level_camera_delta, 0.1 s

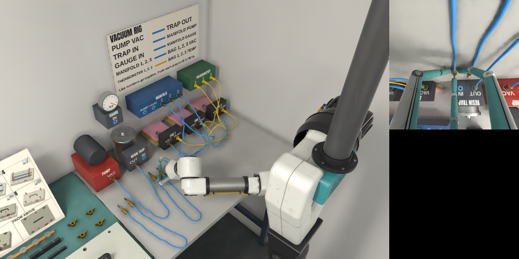R -143 1085 1005, -43 71 56, -90 -35 -25, 22, tips 0 -16 199, 15 9 199, -16 9 199. Base. Camera 1101, 0 64 77, 100 0 0

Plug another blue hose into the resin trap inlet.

R500503500500500500491t500504501i496497500m504497500 B500500500
